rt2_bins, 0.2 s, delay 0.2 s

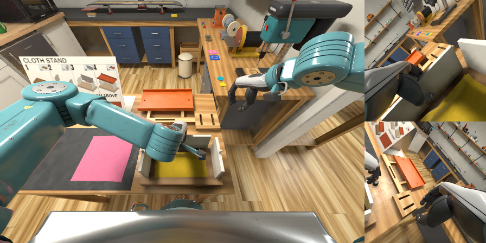R 446 -192 211, -1 0 -100, 90 43 -1, 26, tips 15 26 124, 24 67 126, 6 68 125. L 370 5 85, 1 -3 -100, -99 13 -2, 24, tips 16 -26 125, 24 -65 125, 7 -65 125. Base. Head 0 53. Camera 141 0 518, 60 0 -80, 0 -100 0

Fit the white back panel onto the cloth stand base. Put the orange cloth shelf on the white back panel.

0 128 128 128 128 128 128 185 128 128 128 128 128 128 128 128 128 128 128 132 128 128 128 185 128 128 128 128 128 128 128 128 128 128 128 128 128 128
